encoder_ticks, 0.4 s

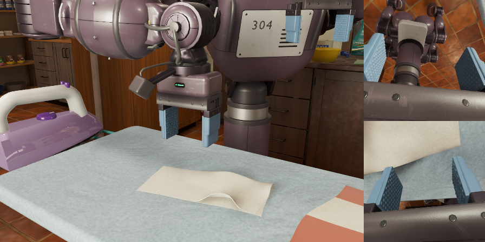R joints 69 82 -52 119 87 -85 96, 571 -307 956, 2 0 -100, -66 -75 -1, 68. L joints 111 41 -64 121 -76 96 -74, 458 -25 1105, 0 0 -100, 0 -100 0, 94. Torso joints 172. Camera 1088 -403 1145, -94 15 -30, 16 99 -1
2838,2980,1453,3403,3034,1076,3137,68,3316,2516,1320,3424,1179,3136,1201,94,172

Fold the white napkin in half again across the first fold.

2833,2985,1453,3410,3035,1075,3161,68,3316,2515,1320,3424,1179,3136,1202,94,172
